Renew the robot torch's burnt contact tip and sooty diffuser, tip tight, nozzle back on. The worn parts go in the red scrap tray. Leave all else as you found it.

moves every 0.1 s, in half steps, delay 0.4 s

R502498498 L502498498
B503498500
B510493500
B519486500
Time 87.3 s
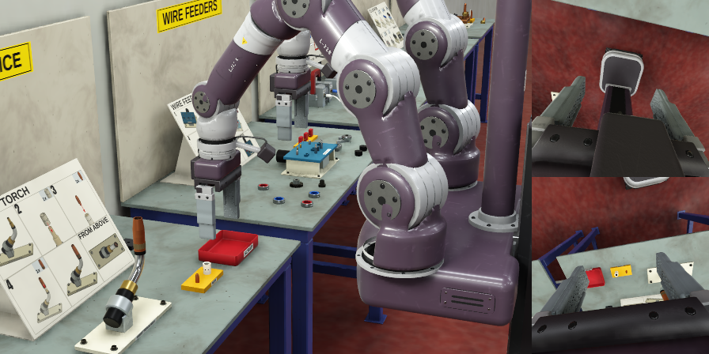C518 R513616668500600500463500407094e562524632 L477637589500600500537500593094e516533556

B528480500
B537474500
B544469500
B548466500
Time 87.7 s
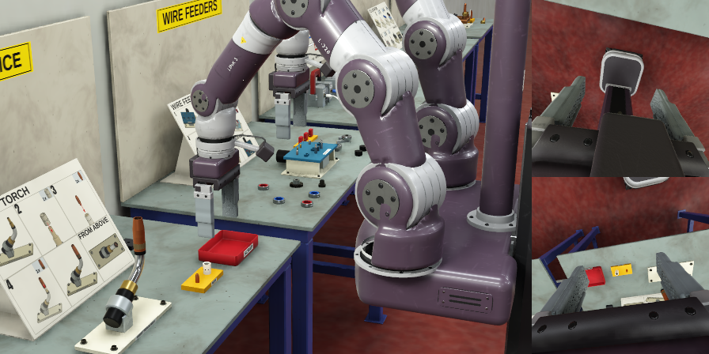C518 R513615669500600500463500407094e560524634 L477637590500600500537500593094e515533558

B551464500
B553463499
B552464499
B549466500
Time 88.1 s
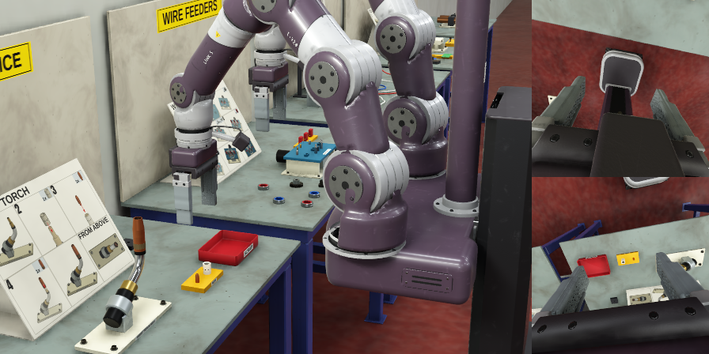C518 R500616688500600500463500407094e550524650 L464637610500600500537500593094e505533573

B545468500
B539472500
B531478500
B522484500
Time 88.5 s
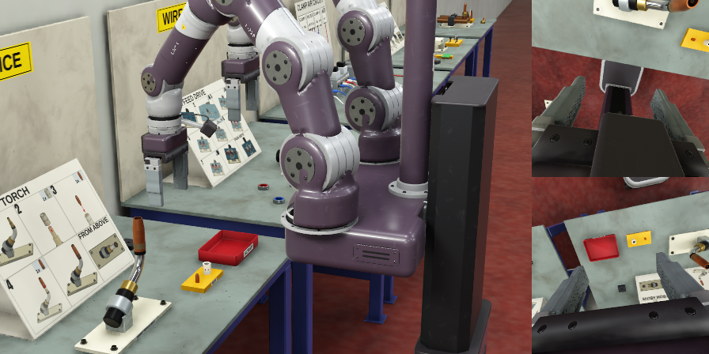C518 R485616712500600500463500407094e535524673 L449637634500600500537500593094e490533597

B513491500
hold
hold
hold
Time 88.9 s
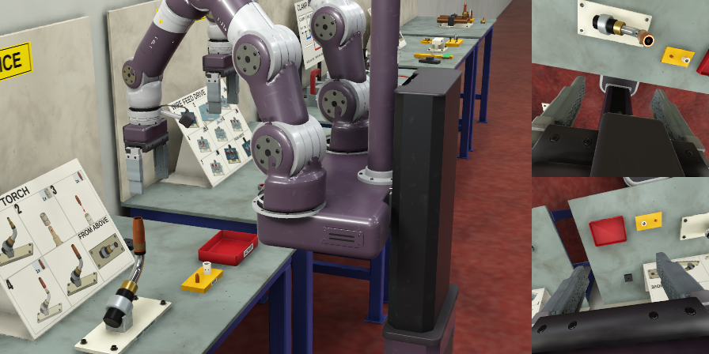C518 R474616729500600499463500407094e524524690 L438637650500600499537500593094e479533614

hold
hold
hold
hold
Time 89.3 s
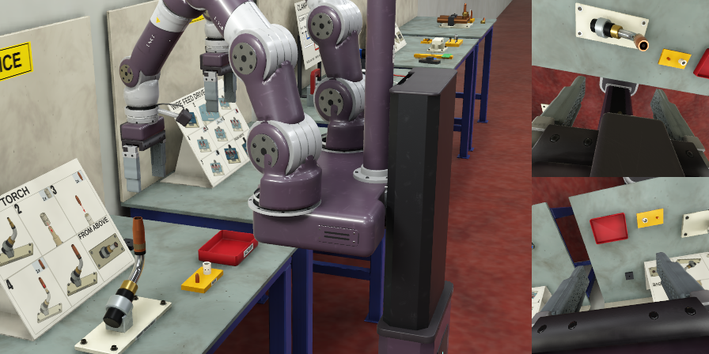C518 R474616729500600500463500407094e522524694 L437637651500600500537500593094e476533618

hold
L502500498500504500462
L500504500500508500500
L498508504500512500500
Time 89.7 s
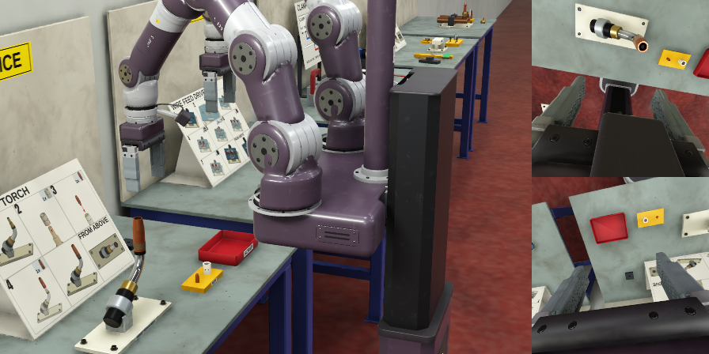C518 R473616730500600500463500407094e521524694 L437637652500600500537500593094e476533618

L497512506500514500500
L497514508500518500500
R502498498 L495514509500524500500
L493518511502528502500
